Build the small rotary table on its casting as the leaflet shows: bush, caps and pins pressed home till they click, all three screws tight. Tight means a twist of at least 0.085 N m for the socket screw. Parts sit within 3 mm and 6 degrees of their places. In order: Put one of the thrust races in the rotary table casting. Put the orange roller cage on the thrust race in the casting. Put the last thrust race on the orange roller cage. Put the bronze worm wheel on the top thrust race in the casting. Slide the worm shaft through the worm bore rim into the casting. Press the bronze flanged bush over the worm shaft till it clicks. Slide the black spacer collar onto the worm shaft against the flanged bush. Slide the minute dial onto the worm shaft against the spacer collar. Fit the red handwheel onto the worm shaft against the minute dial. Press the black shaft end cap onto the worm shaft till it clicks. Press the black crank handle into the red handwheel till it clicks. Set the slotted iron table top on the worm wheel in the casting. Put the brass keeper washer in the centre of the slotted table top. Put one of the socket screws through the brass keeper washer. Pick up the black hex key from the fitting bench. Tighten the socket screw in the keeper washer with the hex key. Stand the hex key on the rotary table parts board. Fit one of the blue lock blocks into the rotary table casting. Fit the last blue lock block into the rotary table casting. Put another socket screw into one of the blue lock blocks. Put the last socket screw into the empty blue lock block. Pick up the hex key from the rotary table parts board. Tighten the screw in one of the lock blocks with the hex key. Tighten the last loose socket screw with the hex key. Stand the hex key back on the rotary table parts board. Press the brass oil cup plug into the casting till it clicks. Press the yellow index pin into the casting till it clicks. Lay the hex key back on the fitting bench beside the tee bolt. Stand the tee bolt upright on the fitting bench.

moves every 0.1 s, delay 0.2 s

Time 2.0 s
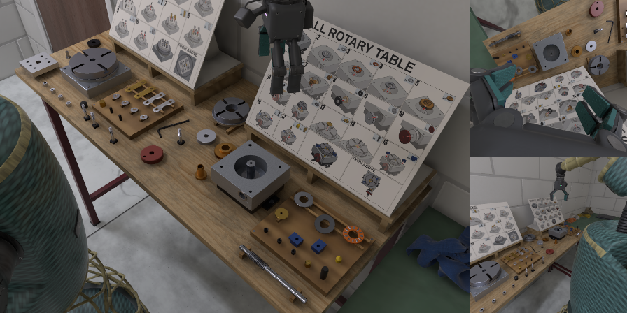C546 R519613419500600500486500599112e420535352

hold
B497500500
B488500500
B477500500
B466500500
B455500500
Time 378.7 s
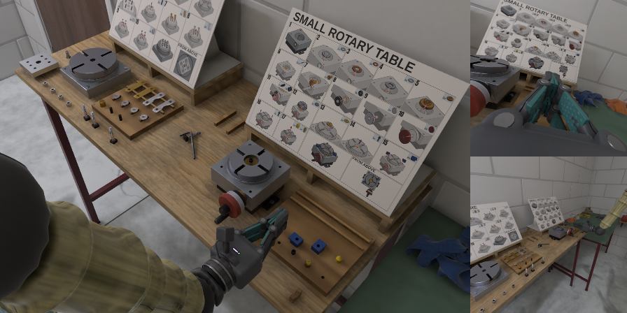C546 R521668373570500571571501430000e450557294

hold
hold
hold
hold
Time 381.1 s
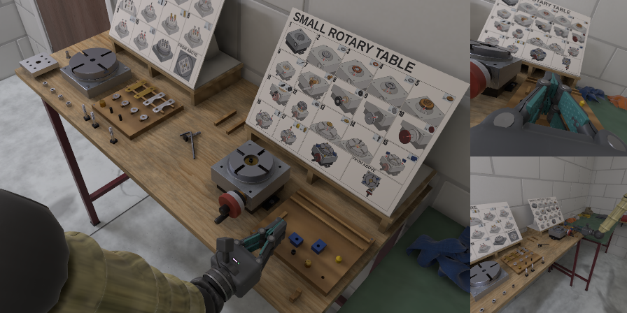C546 R520677373570500571571500430000e453567291

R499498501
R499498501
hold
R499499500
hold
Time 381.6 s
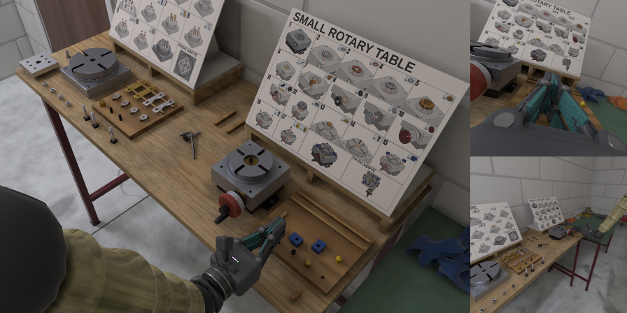C546 R520676374570500571571500430000e453566291

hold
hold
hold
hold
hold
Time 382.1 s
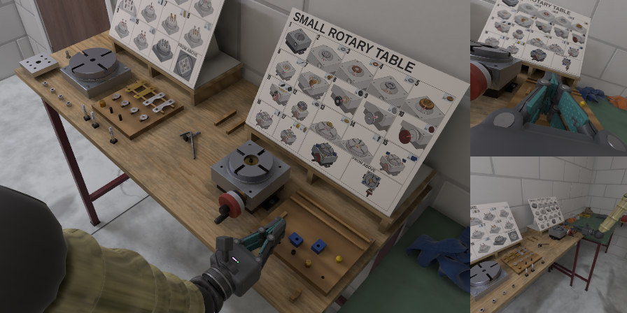C546 R520676374570500571571500430000e453566291

hold
R498496500500500500526
R497491500
R494482501
R491474503
R485466506499500501500
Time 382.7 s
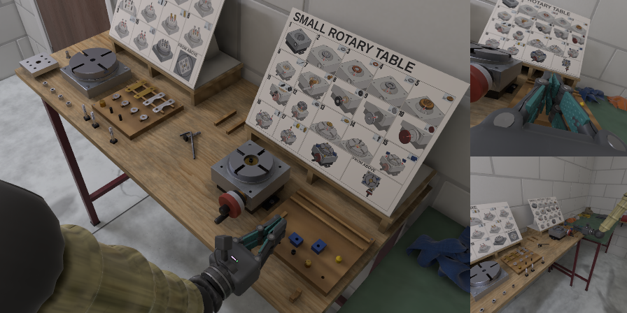C546 R520675373570500571571500430013e453564292

R478463510498500502500
R469470516495500503500
R461481523492500505500
R458489528491500507500
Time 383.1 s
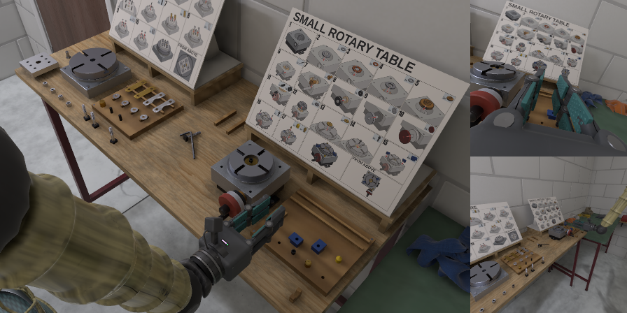C546 R514662375570502571571501430026e447548297

R459492529490500508500
R461494528489499508500e487468532
R464496528488498508500
R474500526487496507500e485469541
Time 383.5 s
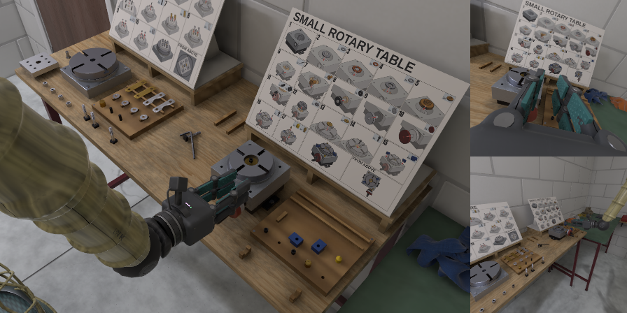C546 R497656386570519569571498429026e440531308

R483503524486493506500
R488503523485492505500
R491501523484492505500
R492502522484492505500e482480530
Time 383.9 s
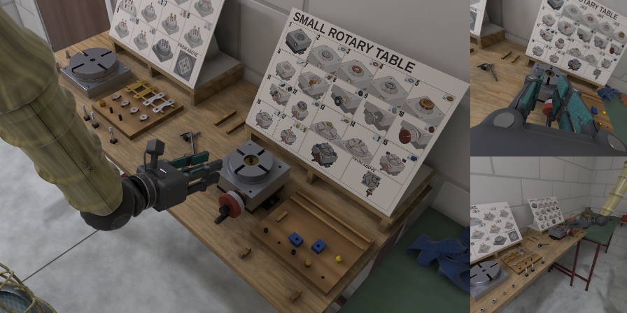C546 R484655397563539567575492435026e434518326

R493503521484491505500e485486517
R494503520485491505500e488489510
R494502520485492504500e489491511
R492502521484492504500e491492513
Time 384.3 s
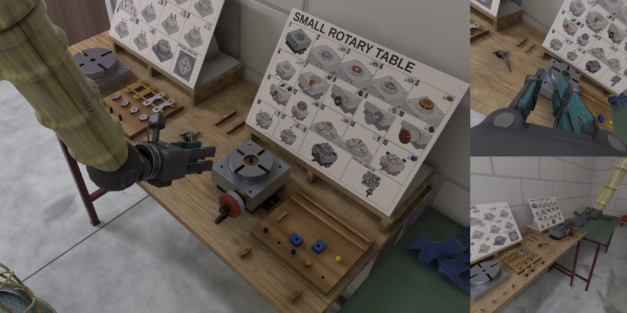C546 R481657407551558563583483447026e427509339

R492502521484491504500
R493503520485491505500e493494520
R495503519485492505500e494497519
R494502519485492505500
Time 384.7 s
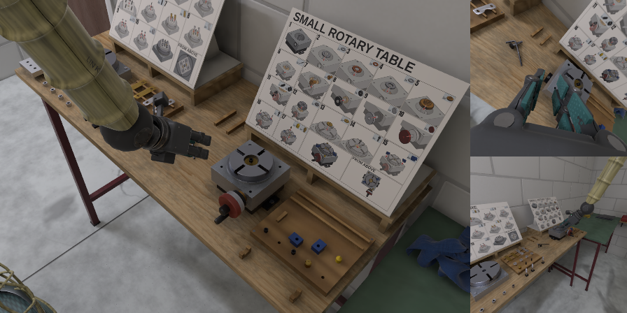C546 R478658416540575553590478463026e423506346

R493501520485492504500
R493502522485491504500
R493503523485491505500e495501535
R494505523485491505500e498504536
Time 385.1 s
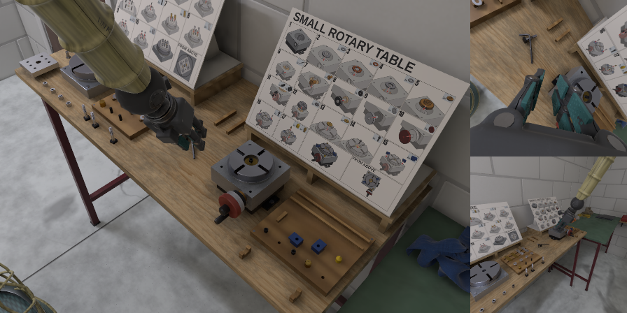C546 R475659424529588538595478480026e419504357

R494507525485491506500
R495511527486491507500
R496514530487491508500
R498518533488491509500
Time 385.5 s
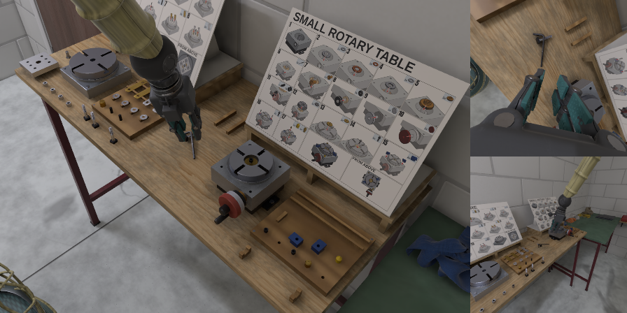C546 R473661435517596520598483498026e419506372

R498520532490492509500e524531526
R498520522493494506500
R499519512497496503500
R499518504499499501500
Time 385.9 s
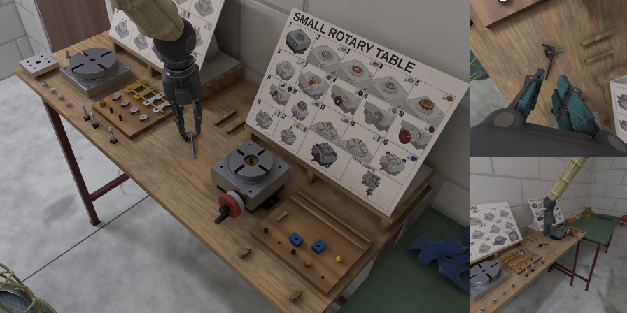C546 R471669448503600503599497513026e427517385

R499518501
R500515500
R500512500e507508501
R500508500
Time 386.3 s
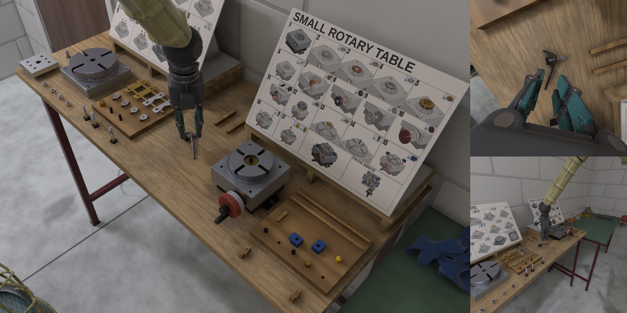C546 R471677451500600499599500516026e430524392

R500504500
R500501500
R500500499
hold
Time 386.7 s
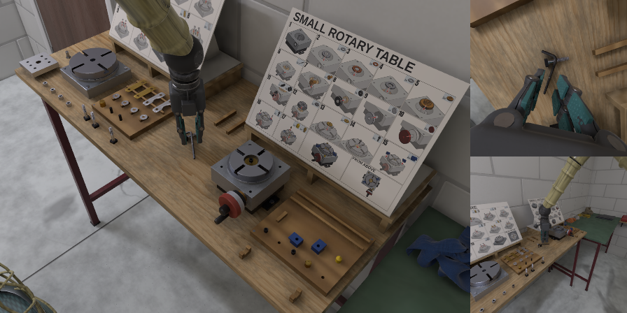C546 R471681452500600500599500516026e433526393

hold
hold
hold
hold
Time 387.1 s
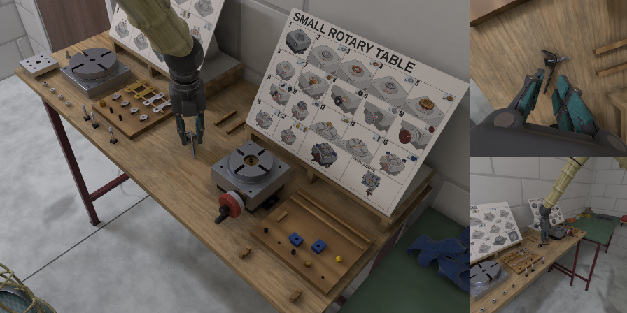C546 R471681451500600500599500516026e433526392

R499500501
hold
hold
hold
R500500500500500500486
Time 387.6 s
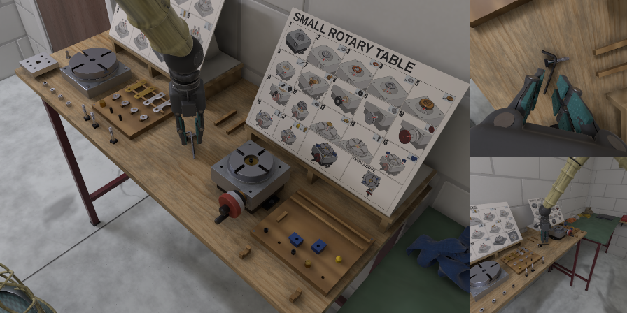C546 R471682452500600500599500516026e433526393

R500502500
R500505500
R500508499
R500509499
R500510500
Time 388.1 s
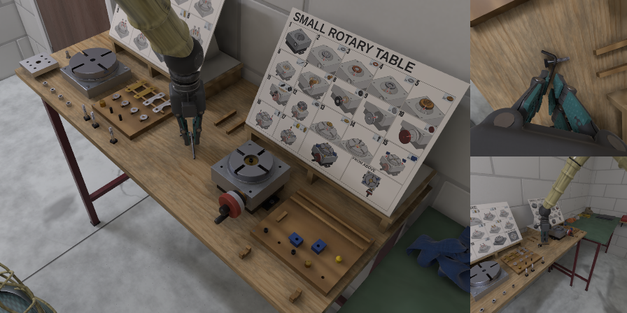C546 R471683451500600500599500516012e433527393

R500509500
R499508500
R499506500
R499505500
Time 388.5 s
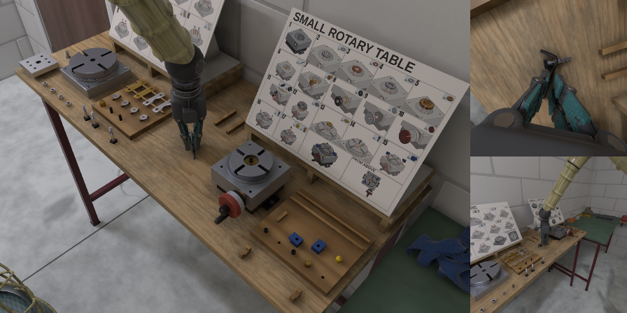C546 R472687451500600500599500516012e434529395

R500504500
R500504500
R499503500
hold
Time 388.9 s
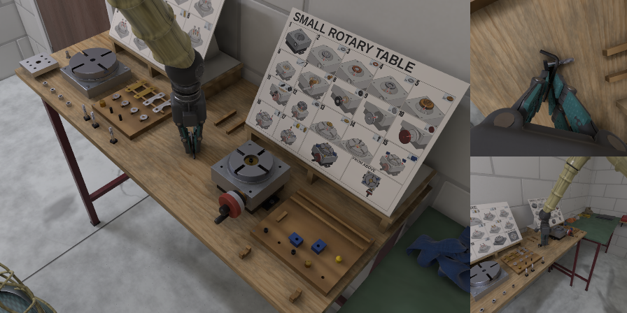C546 R471689451500600500599500516012e435531396

R500500500
hold
hold
hold
hold
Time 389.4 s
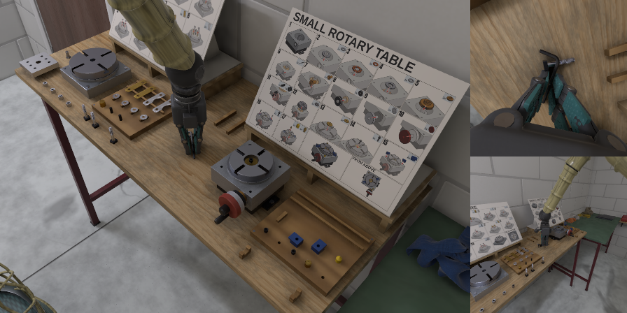C546 R471690451500600500599500516012e435532397

hold
R500500500
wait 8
R500500500500500500488
hold
hold
hold
hold
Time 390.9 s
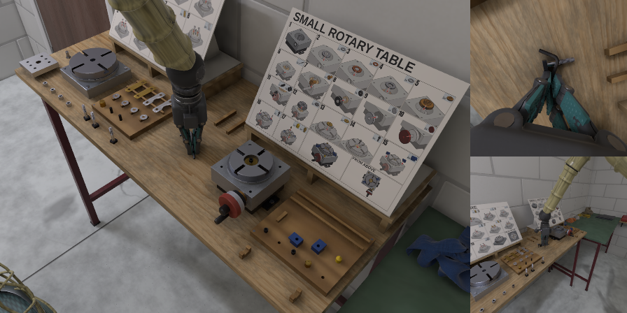C546 R472690451500600500599500516005e435532397

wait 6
R499499500
R499498500
R499496500
R500495500
R500493500
R500492500
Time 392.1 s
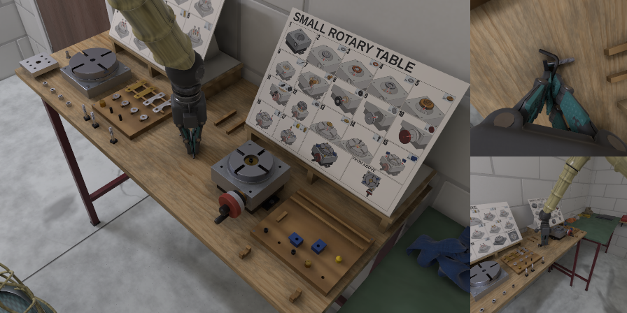C546 R471690451500600500599500516005e435531397

R499491500
R499490500
R500490500
R500491500
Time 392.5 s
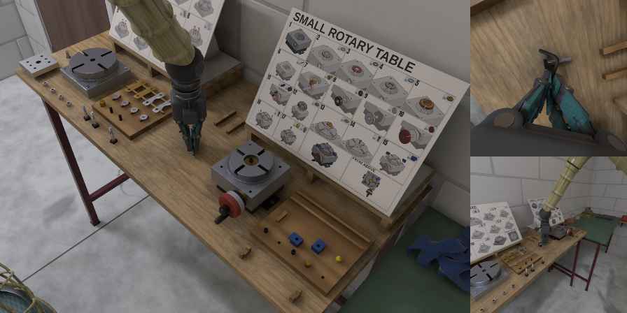C546 R471687451500600500599500516005e434529395

R500493500e501497493
R500495500
R500496500
hold
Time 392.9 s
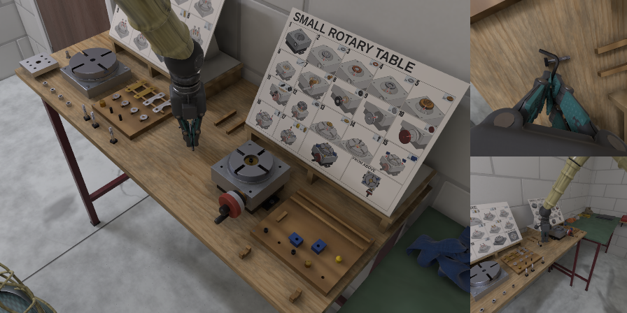C546 R471683451500600500599500516005e433527393

hold
hold
hold
hold
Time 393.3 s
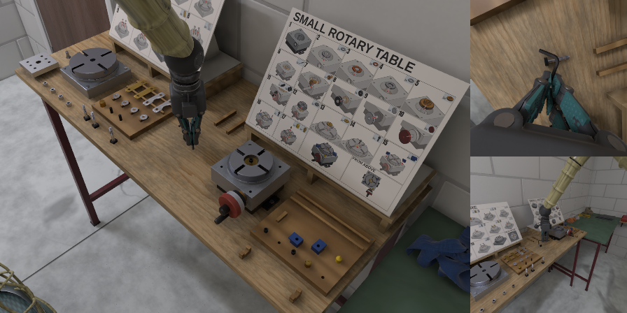C546 R472682451500600500599500516005e433526392

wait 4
R499498500
R499496499501501500500
R498494497502501499500
R498492495502501498500
R497490493502501498500
R497487491502501498500
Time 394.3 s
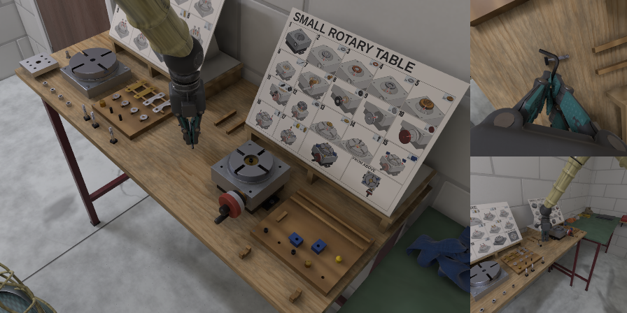C546 R471681450500600501599499515005e432525391

R496485490503502497500
R496484489503502496500
R496484489504502496500
R496484489504502497500
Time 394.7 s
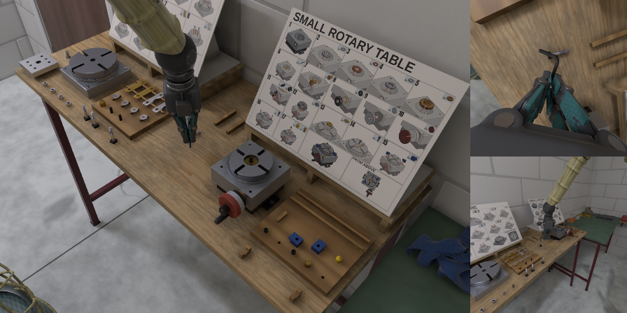C546 R470675447504600505599495513005e428519387

R497486488504503497500
R499488488505504497500
R499490489506504497500
R500491490506504497500
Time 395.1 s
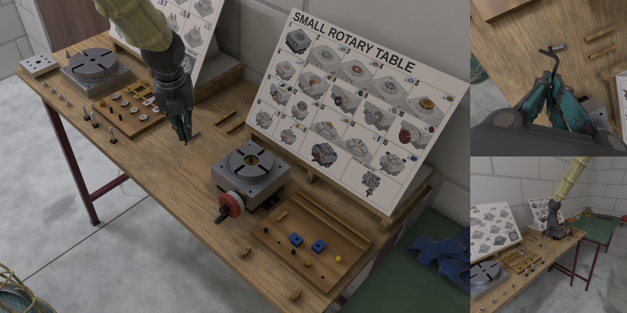C546 R469669441510599511599489509005e422512382

R501493490506504497500
R501494490506504497500
R502495491506504497500
R501496491506504497500
